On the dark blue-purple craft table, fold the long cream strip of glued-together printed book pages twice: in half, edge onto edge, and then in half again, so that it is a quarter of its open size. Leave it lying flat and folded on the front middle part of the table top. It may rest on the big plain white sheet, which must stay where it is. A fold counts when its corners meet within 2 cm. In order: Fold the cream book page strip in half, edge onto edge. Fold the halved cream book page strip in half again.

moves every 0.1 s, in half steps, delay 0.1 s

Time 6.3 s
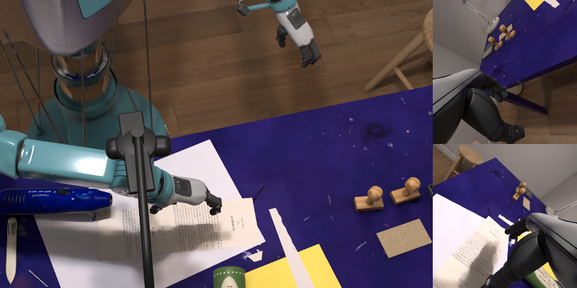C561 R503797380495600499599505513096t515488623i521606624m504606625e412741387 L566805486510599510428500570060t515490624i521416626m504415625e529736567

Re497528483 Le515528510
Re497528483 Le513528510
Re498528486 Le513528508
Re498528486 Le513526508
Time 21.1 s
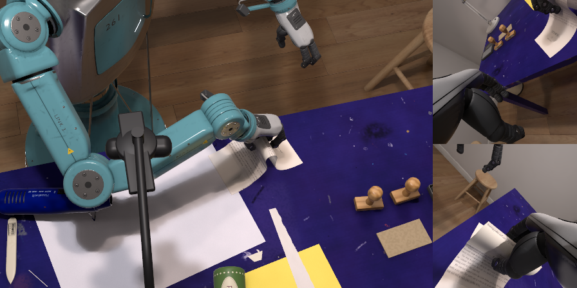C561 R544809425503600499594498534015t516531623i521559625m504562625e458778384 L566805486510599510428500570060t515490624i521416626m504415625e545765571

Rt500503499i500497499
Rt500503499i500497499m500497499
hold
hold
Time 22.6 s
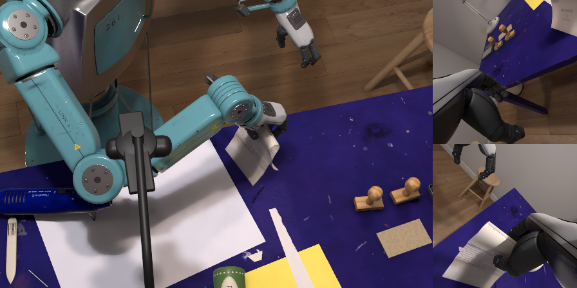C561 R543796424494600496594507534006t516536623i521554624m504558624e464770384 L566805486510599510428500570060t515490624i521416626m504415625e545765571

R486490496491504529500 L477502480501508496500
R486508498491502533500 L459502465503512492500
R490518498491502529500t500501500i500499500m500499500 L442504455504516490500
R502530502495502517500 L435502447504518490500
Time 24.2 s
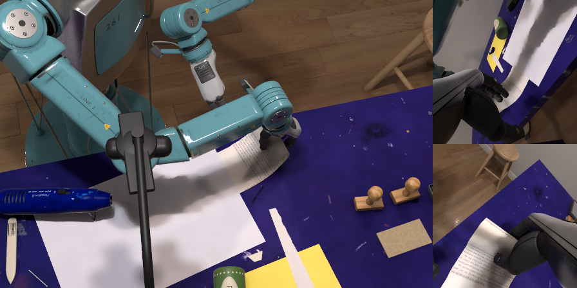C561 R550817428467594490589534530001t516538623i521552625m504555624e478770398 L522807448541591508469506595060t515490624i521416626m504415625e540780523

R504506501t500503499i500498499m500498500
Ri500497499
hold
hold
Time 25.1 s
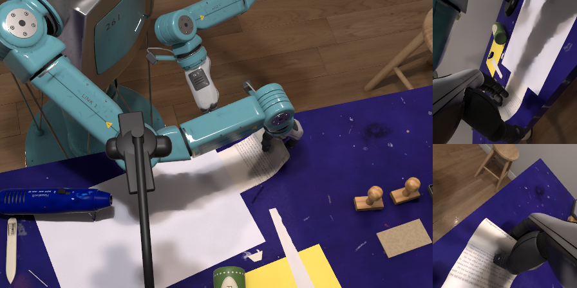C561 R551819428468594490589534530000t516538623i521551625m504553625e479770399 L520808443542590507471506595060t515491624i521416626m504415625e539780518

L525508417
L527510417e488480450
L525516429
L525524445
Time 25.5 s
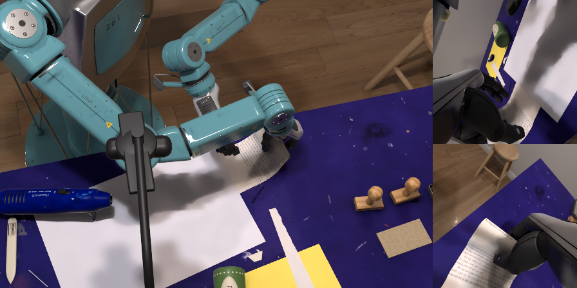C561 R551819428468594490589534530000t516538623i521551625m504553625e479770399 L525809426542590508470506595060t515491624i521416626m504415625e536777508

L523532469
L522538489
L520540503
L519540507
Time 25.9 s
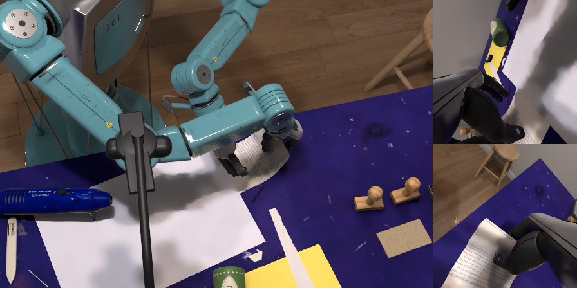C561 R551819428468594490589534530000t516538623i521551625m504553625e479770399 L530816419542590507471506595060t515491624i521416626m504415625e534777505

L514532504
L508526503
L504520503
L504516501
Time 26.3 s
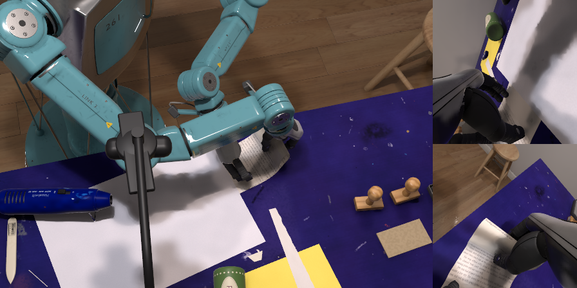C561 R551819428468594490589534530000t516537623i521551625m504553625e479770399 L533823420542590507471507595060t515491624i521416626m504415625e533780508

L506516503
hold
R502502500
hold
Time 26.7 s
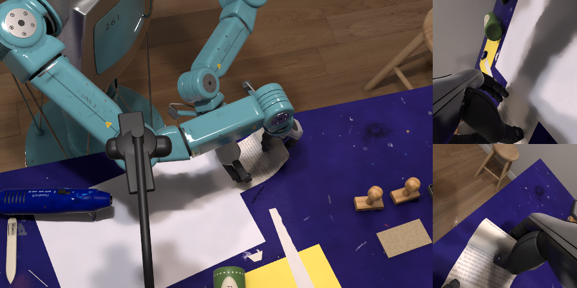C561 R551819428468594490589534530000t516538623i521551625m504553625e479770399 L533823419542591507471506595060t513491624i521416626m504415625e533780507

Lt503499501
hold
Lt504499501
R502502498
hold
Lt504499500
Lt505499500
hold
R502496500t500501500i500501500m500502500
R504488501t499488502i500515502m500515502
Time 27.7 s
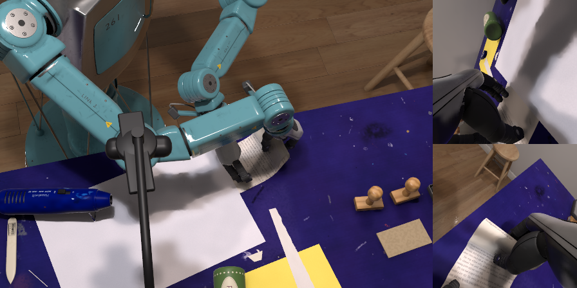C561 R551819428468594490589534530000t516537623i521551625m504553625e479770399 L533823419542591508471505595060t514491624i521416626m504415625e533780507

R504482501t499474502i500529502m500529502 Lt505499501
R504480499t499471501i500531500m500530500
R508480499500500498500i500521499m500519499 Lt506499501
R517482505501500494500
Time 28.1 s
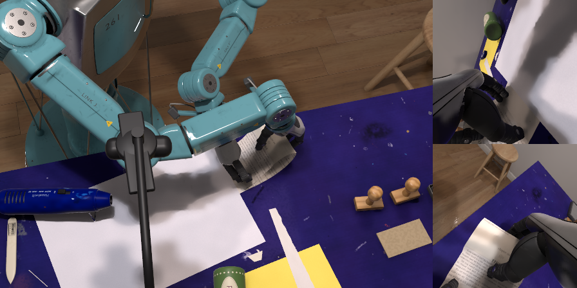C561 R552815428468594490589534530054t515512625i521581626m504583626e480769399 L533823419542591508471506595060t514491624i521416626m504415625e533780507

R527484508504500490500
R533484509504500488500 Lt506498500
R531482509504500488500
R525478508504500488500
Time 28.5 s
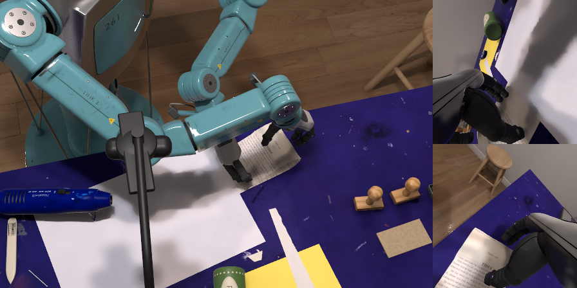C561 R558811430475596492591527530065t515507625i521587626m504587626e481767400 L533823419542591508471505595060t515491624i521416626m504415625e533779507

R512476504504500490500
R494476497
R489482494500500498500
Lt506498501
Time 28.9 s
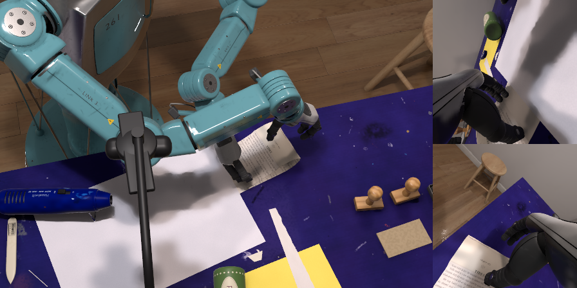C561 R559806430480598493593521531065t515506625i521587626m504587626e481766399 L533823419542591508471505595060t515491624i521416626m504415625e533779507

hold
hold
hold
R497508506500496500500t500501500i500499500m500497500
R492514515500492500500t500507500i500493500m500492500
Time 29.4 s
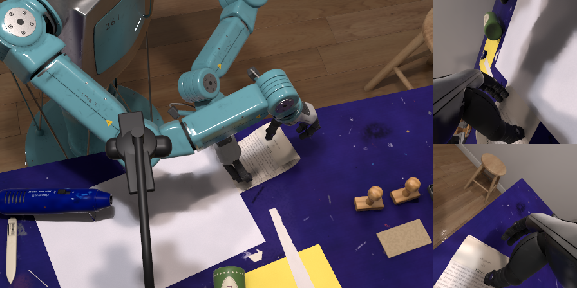C561 R558806430481598493593521531065t515506625i521587626m504587626e481767398 L533823419542591508471505595060t515491625i521416626m504415625e533779507

R484524524500486500500t501510500i500489500m500488500
R482530528500482500500t500510500i500489500m500488500
R484528526500486500500t500510500i500489500m500494500e494510501
R489522519500490500500t500509500i500494500m500494500
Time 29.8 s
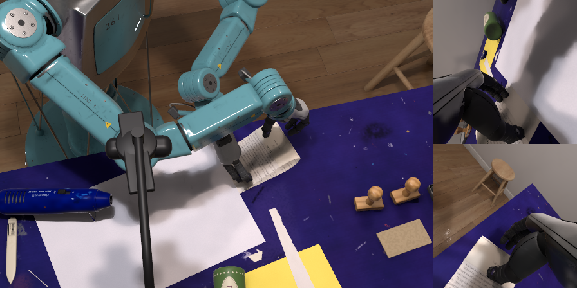C561 R555811435482598491589521541043t515516625i521575626m504574626e479770399 L533823419542591508471505595060t515491625i521416626m504415625e533779507

R495526509500494500500t500503499i500496499m500497499 Lt506498500
R500536502t501514496i499488497m500492498
R502542500t500502500i500498500m500499500
R502544500t501510498i500494499m500497499
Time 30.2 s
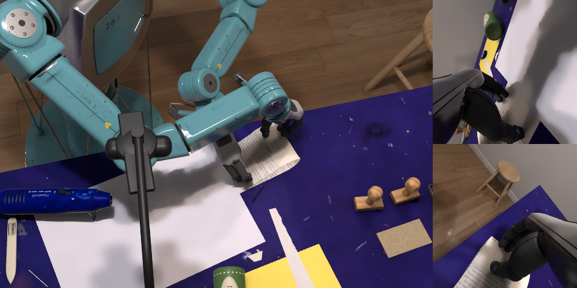C561 R554818437482598490588521544022t516529623i521564624m504567624e478772400 L533823419542591508471505595060t515491624i521416626m504415625e533779507

R500538500t499496502i500505501m500502501
R502524498
R502496498i500505501m500502501 Lt507498500
R500476498
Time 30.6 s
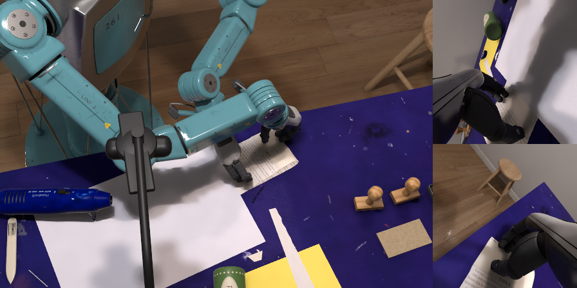C561 R554823438482598490588520544026t515526625i521566625m504568625e477774401 L533823419542590508471505595060t515491624i521416626m504415625e533779507

R502462498m500501500
R503462496
R508476487
R514492476
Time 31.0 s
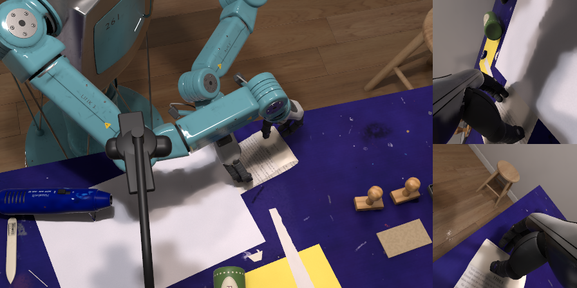C561 R554816437482598490588520544029t515525625i521569625m504569625e478772400 L533823420542590508471505595060t515491624i521416626m504415625e533779507

R523500459
R526502447
R523502453 Lt506497501
R517502466
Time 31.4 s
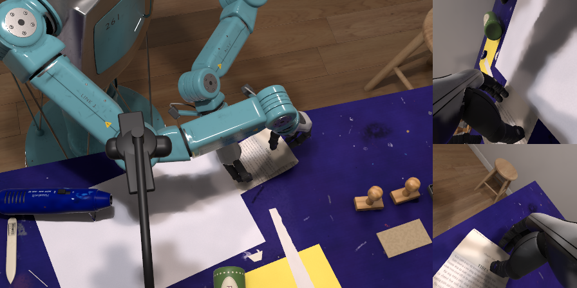C561 R558815428482598490588521544029t515525625i521569625m504569625e479769399 L533823420542590508471505595060t515491624i521416626m504415625e533779507

R511512481
R505526493 L504516503
R502534498
R502534500
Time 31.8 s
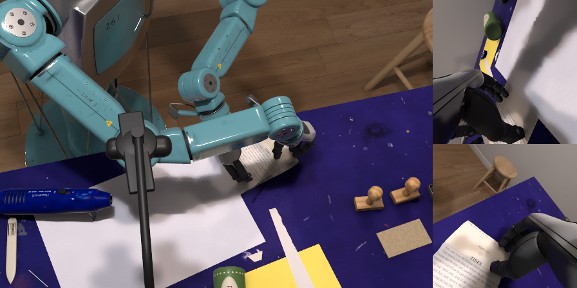C561 R560819425482598490588521544029t515525625i521569625m504569625e480769399 L533823419542590508471505595060t515491624i521416626m504415625e533779507

R500530500
R500520500
R500496498
R500478498
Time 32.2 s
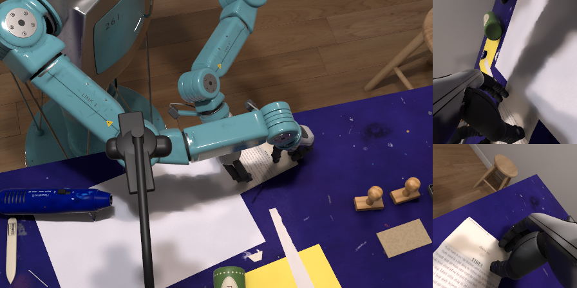C561 R560823425482598490588520544029t515525625i521568625m504569625e479771401 L533823419542590508471505595060t515491624i521416626m504415625e533779507

R502462498
R502462500
R500476500
hold
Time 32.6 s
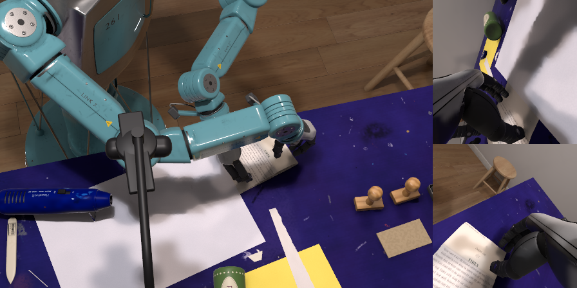C561 R560816425482598490588520544029t515525625i521569625m504569625e480769399 L533823419542590508471505595060t515491624i521416626m504415625e533779507

hold
R502502498 Lt507497500
R502500498t500498499i500502500m500502500 L504514503
R504494501t500493499i500507500m500507500 L502502502
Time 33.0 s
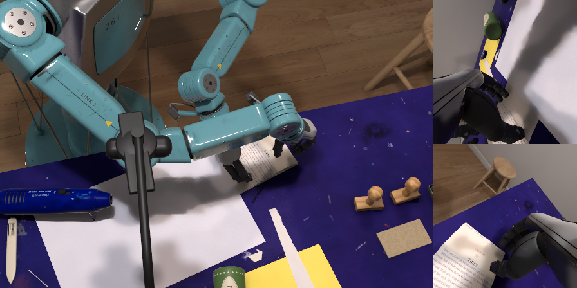C561 R560815425482598490588520544030t515525625i521569625m504569625e480768399 L533823419542590508471505595060t515491624i521416626m504415625e533779507

R504488501t500487500i500512500m500512500 L498486502
R504486503t500484500i500516500m500516500 L490464502e510486498
R504484503t500482500i500517500m500517500 L481446505t499500500
R504484503t500482500i500518500m500517500 L467442519t495502500
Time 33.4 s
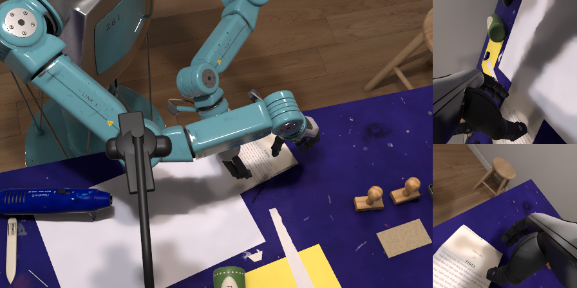C561 R561813425482598490588520544059t515510624i521584626m504584625e481767399 L532818420542590507471506595058t521488624i521416626m504415625e534778507

R504484503t501482499i500514500m500517500 L454446537t494502500
R504484503t501486498i500510499m500514499 L456462562
R502484502i500507499m500508500 L467476584
R488490498503500496500e487500480 L481486596e524508556
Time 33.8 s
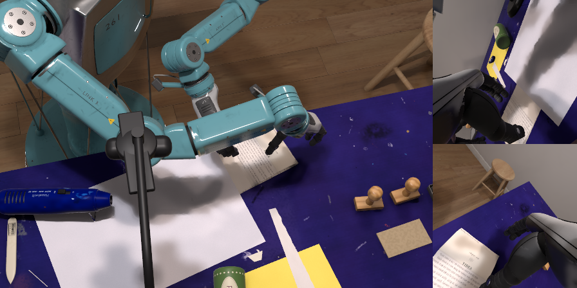C561 R562809426482598490588521544096t515490623i521602625m504604625e482765399 L523808430542591506471507595059t516490625i521416626m504415625e536777509

R469494493503498492500 L493490600
R449496488506496489500 L513492597
R439494487508496487500 L534496592
R434494484510494485500 L553496587e533480602
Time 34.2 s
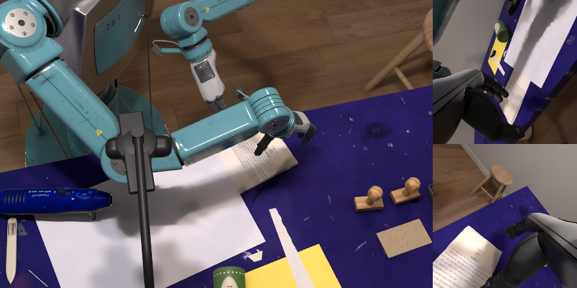C561 R554807424489599493588513546096t515488623i521604625m504606626e475768392 L524806450542590506471507595059t515490624i521416626m504415625e541779524

R436494484510494485500 L560498582e530470608
R445494487508496489500 L559498574
R459496492507498493500 L554498567
R477500494505498497500 L543498551
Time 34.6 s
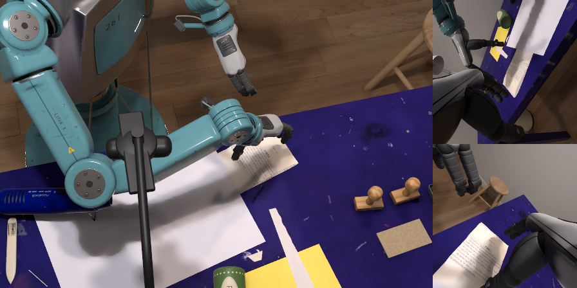C561 R542806422499600499587501549096t515488623i521604625m504606626e460773382 L536805467542590506471507595059t515490624i521416626m504415625e547774546

L527498533
L514500516
hold
hold
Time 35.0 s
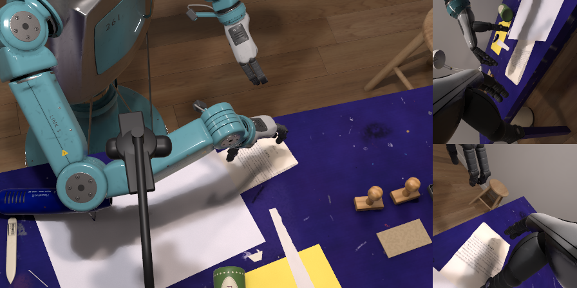C561 R540806421500600500587500550096t515488623i521604625m504606626e456774381 L541805473542590507471507595059t515490624i521416626m504415625e547770558

hold
hold
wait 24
R504514503
R505530505502500500500
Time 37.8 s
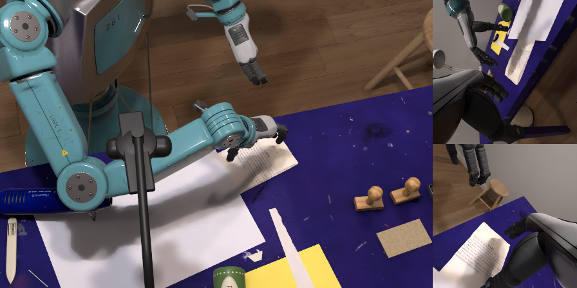C561 R540806421500600500587500550096t515488623i521604625m504606626e456774381 L541805473542590507471506595059t515490624i521416626m504415625e547770558

R509546507502498498500
R509556509502498498500
R507554507
R504546503502500500500
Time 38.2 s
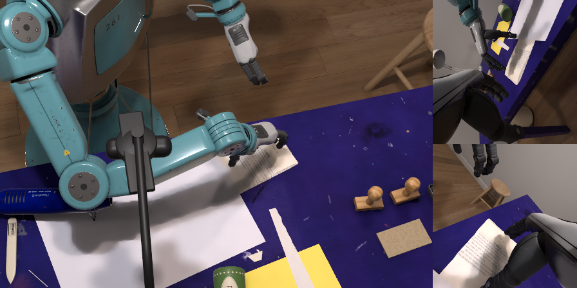C561 R542816423500600502586499551096t515488623i521604625m504606626e456778383 L541805473542590507471506595059t515490624i521416626m504415625e547770558

R502536500
R500530502
R500524502
R500518500
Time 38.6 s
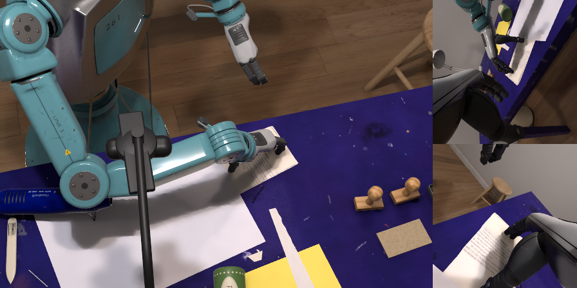C561 R542824423500600502586499550096t515488623i521604625m504606626e455781386 L541805473542590507471506595059t515490624i521416626m504415625e547770558

hold
Rm500501500
hold
hold
Rt499501500m500502500
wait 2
R498510500t499501500
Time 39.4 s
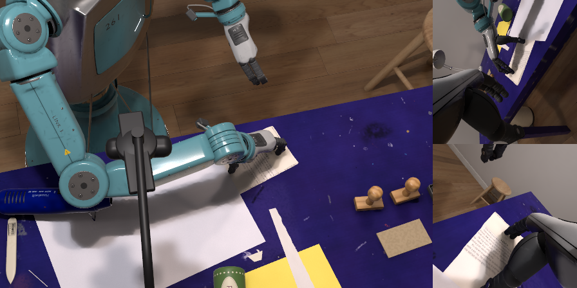C561 R543824423501600503586497550096t515487622i521604625m504606625e455782386 L541805473542590507471507595059t515490624i521416626m504415625e547770558

Rt499502500
hold
Rt500503500
Rt500503501
Rt500504501
Rt501505501
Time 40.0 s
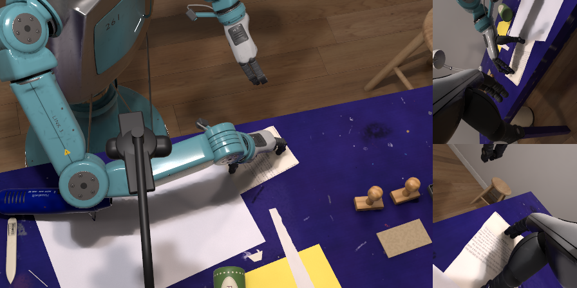C561 R543824423501600503586497550096t515488622i521604625m504607625e454782386 L541805473542590507471507595059t515490624i521416626m504415625e547770558

Rm500500501
hold
hold
Rt500502500m499499501
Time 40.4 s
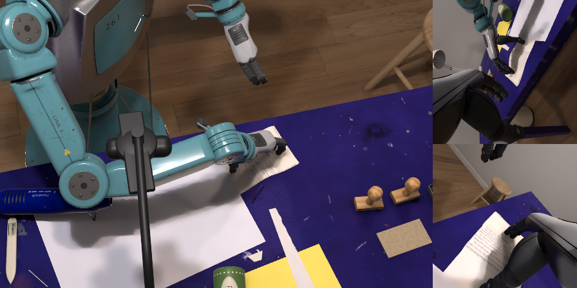C561 R543824423501600502586498550096t516491622i521604625m504608625e455781386 L541805473542590507471507595059t515490624i521416626m504415625e547770558

hold
Rm499498501
Rt500501501
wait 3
Rm500498500
hold
Rt501501500
hold
hold
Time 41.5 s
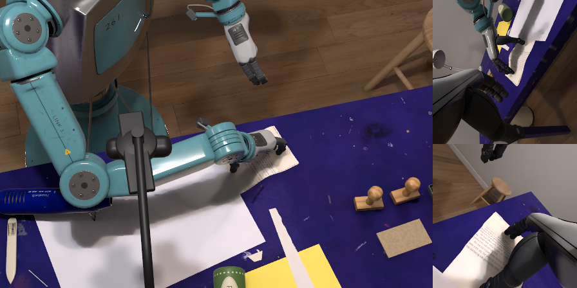C561 R543824423501600502586498551096t516491623i521604625m504607625e455781386 L541805473542590507471507595059t515490624i521416626m504415625e547770558

Rt500512502i500495500m500494500
Ri500489500m500488500
Rt500511502i500490500m500487501
Ri500493499m500487500
Rt500508501m500489501
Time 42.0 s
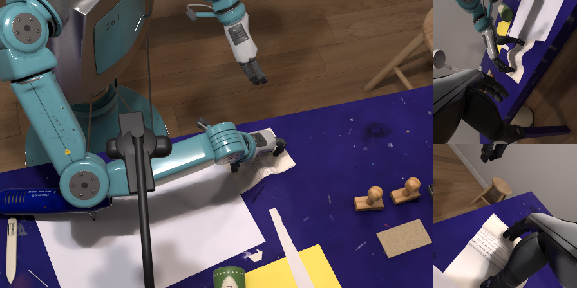C561 R543824423501600502586498550086t515495624i521594626m504598625e455781386 L541805473542590507471507595059t515490624i521416626m504415625e547770558

Ri500496500m500495501
Ri500496500m500495500
Rt500506500m500495500
Rt500507500
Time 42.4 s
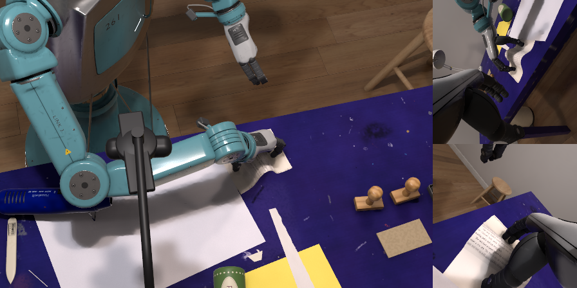C561 R543824423501600502586498550078t515498624i521589625m504592625e455781386 L541805473542590507471507595059t515490624i521416626m504415625e547770558

hold
Rt500506501i500498500m500499500
Rt500513501i500493500m500496500
Rt501520501i500488500m500493500
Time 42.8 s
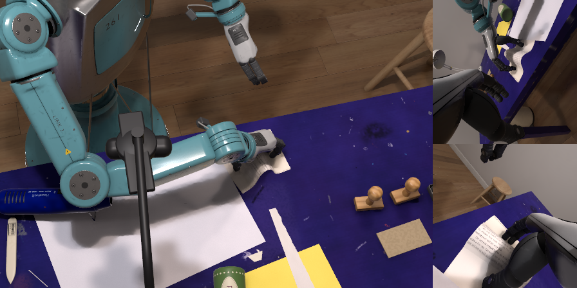C561 R543824423501600502586498550074t515500624i521588625m504590625e455781386 L541805473542590507471507595059t515490624i521416626m504415625e547770558

Rt501523500i500488500m500493500
Ri500491499m500494500
Rt501513499m500495500
Rm500495500
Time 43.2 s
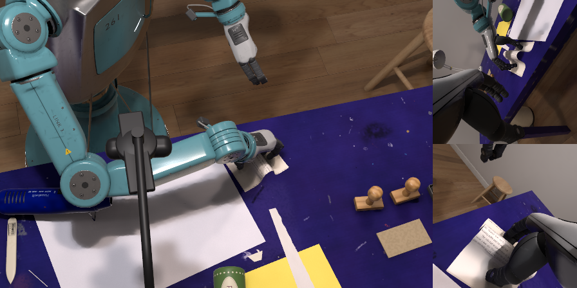C561 R542824423500600502586499550051t515513625i521575625m504582625e455781386 L541805473542590507471507595059t515490624i521416626m504415625e547770558

Rt500506499m500496500
Rt500504500m500497500
Rt500503500m500497500
Rt500502500m500498500
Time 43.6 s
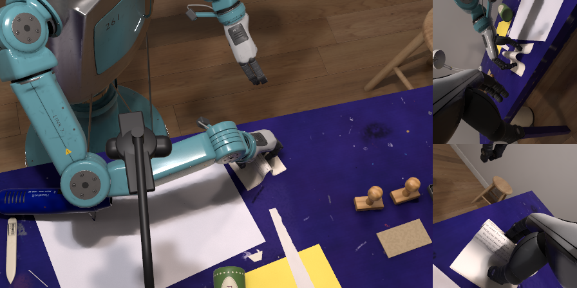C561 R543824423500600502586499550045t515516624i521573625m504578625e455781386 L541805473542590507471507595059t515490624i521416626m504415625e547770558

Ri500500501
hold
Rt500501500
hold
R498512500t501503500i500499500m500499500
R498500500t501507500i500497499m500498500
R498488500
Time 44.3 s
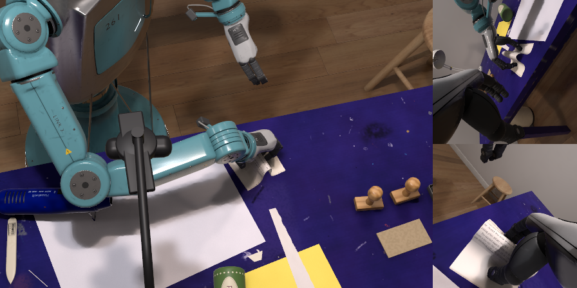C561 R543824423500600502586499550044t515515624i521573625m504575625e455781386 L541805473542590507471507595059t515490624i521416626m504415625e547770558

R500472500t501507500i500497500m500498500
R500464500t500505500i500497500m500497500
R500464500i500497500
R500468498t500504500i500496500m500497500
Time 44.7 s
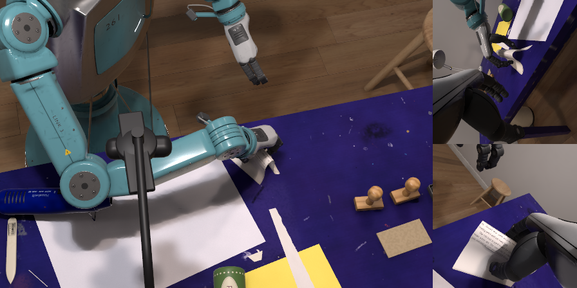C561 R542818423500600502586499550032t516523624i521569625m504572625e456780385 L541805473542590507471507595059t515490624i521416626m504415625e547770558

R500478498i500496500m500497500
R500486500t500504499i500496500m500497500
R500492500t500504499i500497499m500497500
R500492500498500500500t500504499i500497499m500497500
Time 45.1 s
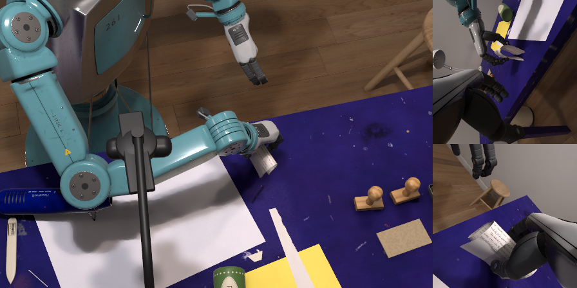C561 R542814423500600502586498550024t516527624i521565625m504569625e456778384 L541805473542590507471507595059t515490624i521416626m504415625e547770558

R500492500
R500492500m500498500
R500492500i500498500
R500492500t500501500
